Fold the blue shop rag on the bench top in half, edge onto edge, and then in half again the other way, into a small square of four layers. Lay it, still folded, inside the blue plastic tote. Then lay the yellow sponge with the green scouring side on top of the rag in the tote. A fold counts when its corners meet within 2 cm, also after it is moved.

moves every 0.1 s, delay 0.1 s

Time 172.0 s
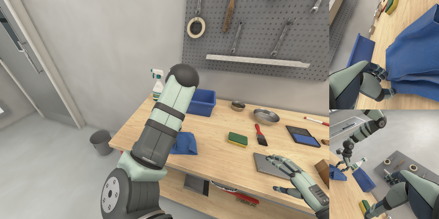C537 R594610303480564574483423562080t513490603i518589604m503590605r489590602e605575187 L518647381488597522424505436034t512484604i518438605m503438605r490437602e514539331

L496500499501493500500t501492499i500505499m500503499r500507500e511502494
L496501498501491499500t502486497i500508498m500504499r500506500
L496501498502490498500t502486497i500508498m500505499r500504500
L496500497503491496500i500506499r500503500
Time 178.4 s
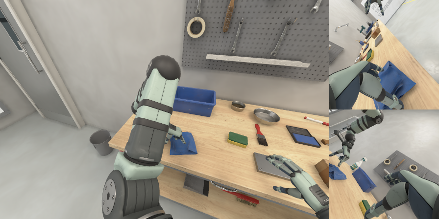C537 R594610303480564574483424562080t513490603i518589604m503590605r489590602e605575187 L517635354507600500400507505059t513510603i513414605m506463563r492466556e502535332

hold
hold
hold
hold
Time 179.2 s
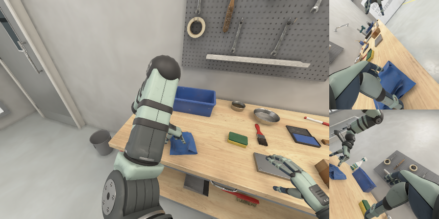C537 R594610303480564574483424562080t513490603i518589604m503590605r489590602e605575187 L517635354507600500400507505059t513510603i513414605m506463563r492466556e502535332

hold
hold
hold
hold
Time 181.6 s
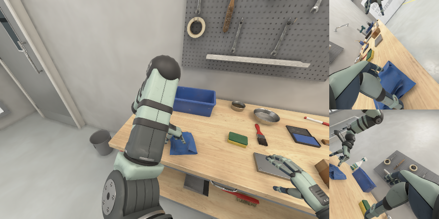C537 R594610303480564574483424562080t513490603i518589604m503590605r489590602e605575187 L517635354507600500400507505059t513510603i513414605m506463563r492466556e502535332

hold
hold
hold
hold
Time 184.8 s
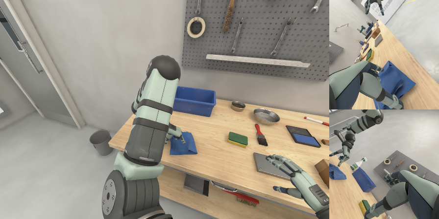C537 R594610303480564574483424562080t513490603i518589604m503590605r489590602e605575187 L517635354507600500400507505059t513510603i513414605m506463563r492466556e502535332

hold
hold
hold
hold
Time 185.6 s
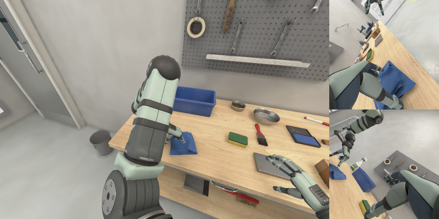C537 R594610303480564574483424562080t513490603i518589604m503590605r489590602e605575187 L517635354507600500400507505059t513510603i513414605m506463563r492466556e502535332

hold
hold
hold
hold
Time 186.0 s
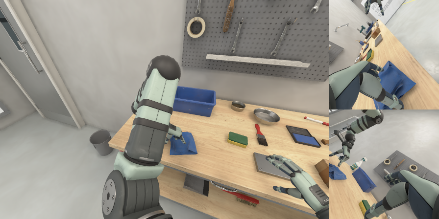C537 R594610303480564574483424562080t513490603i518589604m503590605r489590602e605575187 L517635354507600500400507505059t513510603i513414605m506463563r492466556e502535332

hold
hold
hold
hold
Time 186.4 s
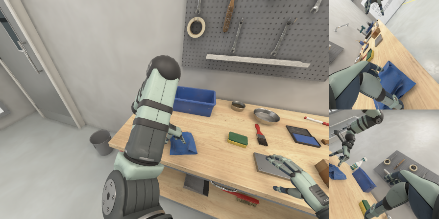C537 R594610303480564574483424562080t513490603i518589604m503590605r489590602e605575187 L517635354507600500400507505059t513510603i513414605m506463563r492466556e502535332

hold
hold
hold
hold
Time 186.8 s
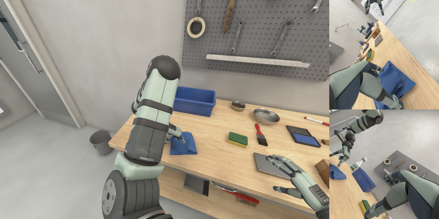C537 R594610303480564574483424562080t513490603i518589604m503590605r489590602e605575187 L517635354507600500400507505059t513510603i513414605m506463563r492466556e502535332

hold
hold
Rt503501501i500502499
Rt526517502i501508496m500506499r500502499
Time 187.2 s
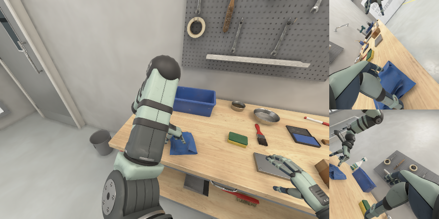C537 R594610303480564574483424562080t513490603i518589604m503590605r489590602e605575187 L517635354507600500400507505059t513510603i513414605m506463563r492466556e502535332

Rt547543492i503521488m500515496r499510496
Rt548567476i504528481m500529489r498517492
Rt520577461i504525480m500528487r496527483
Rt494561465i502513488m500520488r497519487
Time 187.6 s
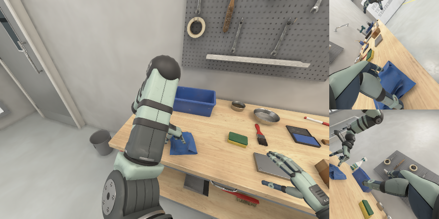C537 R594610303480564574483424562061t564536592i521610593m503611599r488602597e605575187 L517635354507600500400507505059t513510603i513414605m506463563r492466556e502535332

Rm500510492r498510492
Rt487516490i501504496m500507493r499507493
Rt494506496r499505495
Rt494504498
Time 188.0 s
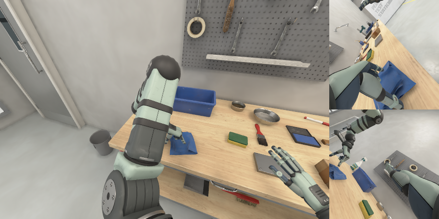C537 R594610303480564574483424562025t552584563i522617586m503627588r486619584e605575187 L517635354507600500400507505059t513510603i513414605m506463563r492466556e502535332

Rt495502500i500502497
R496501499499500500500i500502497
R482508504494499499500
R467515509489498497500i500503496
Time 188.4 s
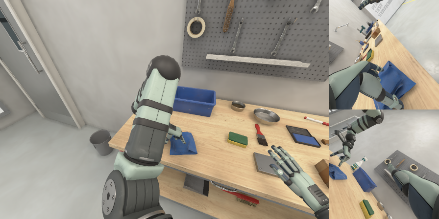C537 R593611303480566573483425564024t546587563i522619584m503628586r485622582e605575187 L517635354507600500400507505059t513510603i513414605m506463563r492466556e502535332

R460518511486498496500 L499499499
R459519511485498496500
R460519511486497497500
R460520511486497497500i500502498
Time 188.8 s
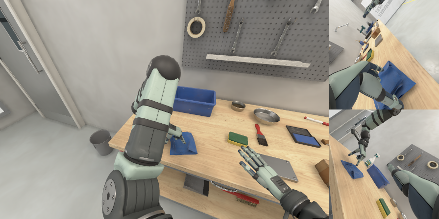C537 R576619308482580556477441577024t546587563i522619583m503628586r485622582e603568197 L517635354507600500400507505059t513510603i513414605m506463563r492466556e502535332

R460520511486498496500i500502497
R460519511486498496500i500502498
R460519511485498496500i501502497e480492538
R460519511486498496500i501502498
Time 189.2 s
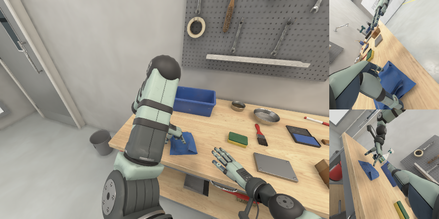C537 R558629313484592537471460587024t546587563i522620582m503628586r485622582e596562213 L517635354507600500400507505059t513510603i513414605m506463563r492466556e502535332

R463519512487498497500
R466518513490498498500i500499501
R471517512494499499500
R475515510
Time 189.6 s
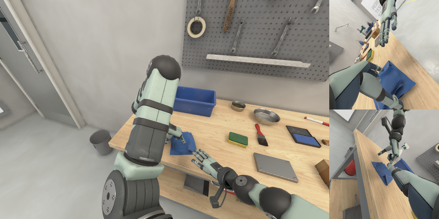C537 R542637318487597520467477591025t546587563i523621581m503628586r485622582e586561229 L517635354507600500400507505059t513510603i513414605m506463563r492466556e502535332

R478514510
R478514511
R478515512e489523516
R480514511e493530513
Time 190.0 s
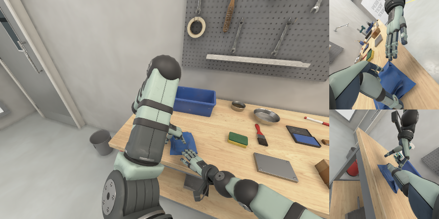C537 R532644324487597519467478592025t546587563i523621581m503628586r485622582e579566238 L517635354507600500400507505059t513510603i513414605m506463563r492466556e502535332

R487508506e496520507
Re497507504
hold
hold
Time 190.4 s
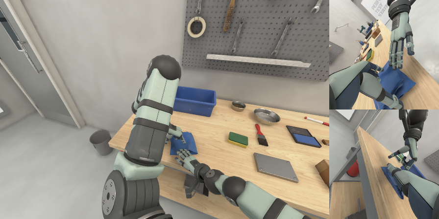C537 R528647326487597519467478592025t546587563i523621581m503628586r485622582e577574241 L517635354507600500400507505059t513510603i513414605m506463563r492466556e503535331

hold
hold
hold
R500499498
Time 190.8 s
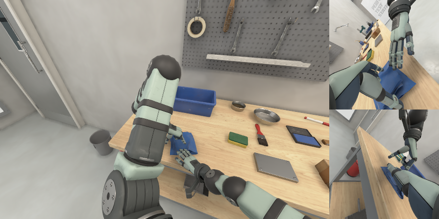C537 R528647326487597519467478592025t546587563i523621581m503628586r485622582e577573241 L517635354507600500400507505059t513510603i513414605m506463563r492466556e503535332

hold
R500499498
hold
hold
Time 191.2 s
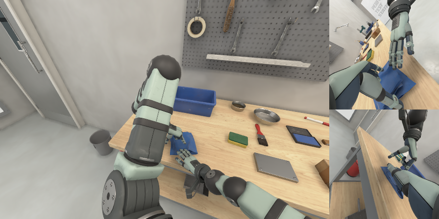C537 R528647326487597519467478592025t546587563i523621581m503628586r485622582e577573241 L517635354507600500400507505059t513510603i513414605m506463563r492466556e503535332

hold
hold
hold
hold
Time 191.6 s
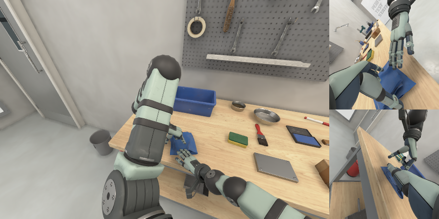C537 R528647326487597519467478592025t546587563i523621581m503628586r485622582e577573240 L517635354507600500400507505059t513510603i513414605m506463563r492466556e503535332

hold
hold
hold
hold
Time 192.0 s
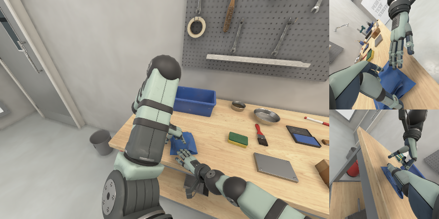C537 R528647326487597519467478592025t546587563i523621581m503628586r485622582e577573240 L517635354507600500400507505059t513510603i513414605m506463563r492466556e503535332

hold
hold
hold
hold
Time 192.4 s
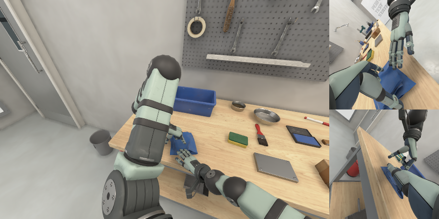C537 R528647326487597519467478592025t546587563i523621581m503628586r485622582e577573241 L517635354507600500400507505059t513510603i513414605m506463563r492466556e503535332

hold
hold
hold
hold
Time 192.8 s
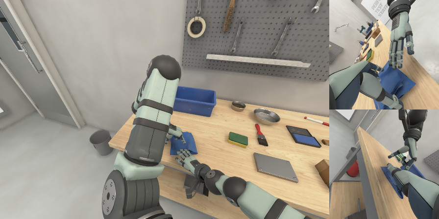C537 R528647326487597519467478592025t546587563i523621581m503628586r485622582e577573240 L517635354507600500400507505059t513510603i513414605m506463563r492466556e503535332

hold
hold
hold
hold
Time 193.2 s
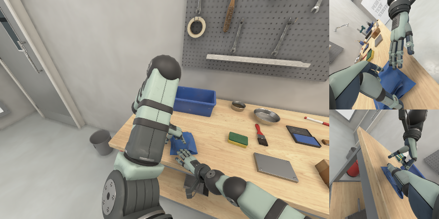C537 R528647326487597519467478592025t546587563i523621581m503628586r485622582e577573240 L517635354507600500400507505059t513510603i513414605m506463563r492466556e503535332

hold
hold
hold
hold
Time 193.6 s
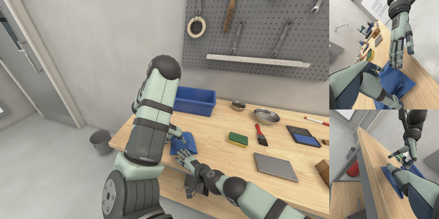C537 R528647326487597519467478592025t546587563i523621581m503628586r485622582e577573241 L517635354507600500400507505059t513510603i513414605m506463563r492466556e503535332

R500508500e501514501 L500501498t500494501i500503500
R501517501e502524501 L499502498t500490501i500506500
R501518501e500522502 L499502498t500487501i500509500
R501513500 L500502498t500488500i500509499
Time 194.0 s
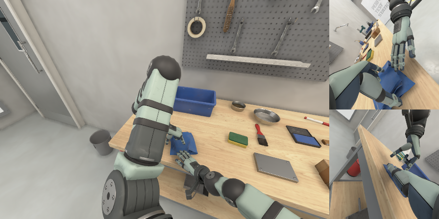C537 R528652326487597519467478592025t546587563i523621581m503628586r485622582e578579241 L517636354507600500400507505050t513503604i513419606m506463563r492466556e503535332

R500510499 L500503497t500488500i500509500
R499508499e500510500 L499502497t500489500i500510500
R499504499501500500500e500509500 L499502497t500488500i500511500e500503500
Rm501500500e500504500 L500502498t500489500i500511500e501503503
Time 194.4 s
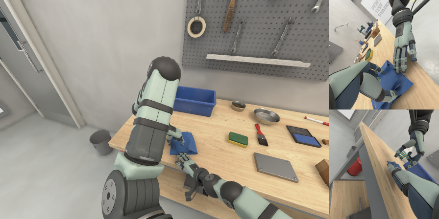C537 R528656327487597519467478592025t546587563i523621581m503629585r485622582e578583241 L517636353507600500400507505030t513489605i513431605m506463563r492466556e503535333

L500502498t500491500i500511500
L499502498t500494500i500505500
L499502498t500498500i500505500
Rm500499501 L499502498i500502500
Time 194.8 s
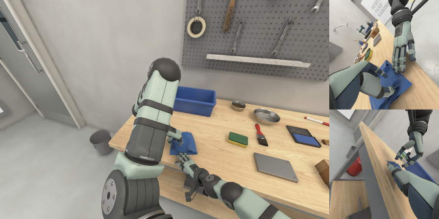C537 R529657327487597520467477592025t546587563i523621581m504629585r485622582e578584241 L517638353507600500400507505015t513480605i513441605m506463563r492466556e503537333

Rm500499502 L499503498t500495499i500507499m500500499r500500499
L499503498t500500499i500501500m499500500
L500502498t500499500
L500502497
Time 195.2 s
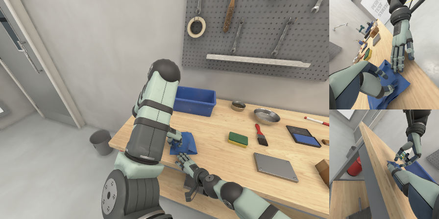C537 R529657327487597520467477592025t546587563i523621581m504630585r485622582e578584241 L517640353507600500400507505011t513477604i513445605m505463562r492466555e503538334

hold
Li499499500
hold
hold
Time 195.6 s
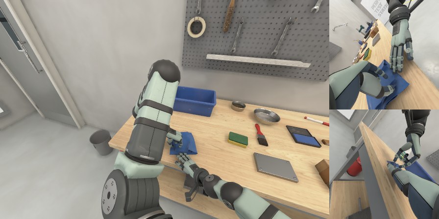C537 R529657327487597520467477592025t546587563i523621581m504629585r485622582e578584241 L517640352507600500400507505012t513478604i513444605m505463563r492466555e503538335

R500501499m500499501
R500502499m500498500
hold
hold
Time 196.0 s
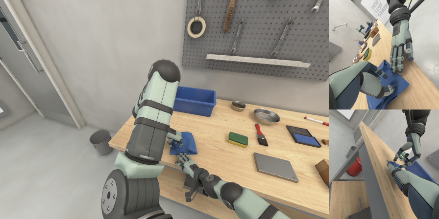C537 R529657327487597520467477591025t546587563i523621581m504630584r485622581e578584241 L517640352507600500400507505012t513478604i513444605m505463563r492466555e503538335

Rm500498502
hold
Rm499498503 L499500499
Rm499497504 L499504499
